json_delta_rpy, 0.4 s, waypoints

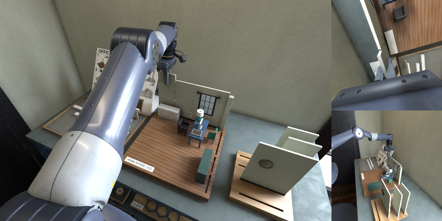R 735 104 227, 0 0 -100, -100 4 0, 5. Base. Camera 62 -156 660, 71 28 -65, 37 -93 1

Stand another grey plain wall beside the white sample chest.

{"arm": {"position": {"x": -0.6, "y": 0.3, "z": -5.6}, "grip": 0.00}, "base": {"forward": 0.0, "left": 0.1, "turn_left": 0.0}}
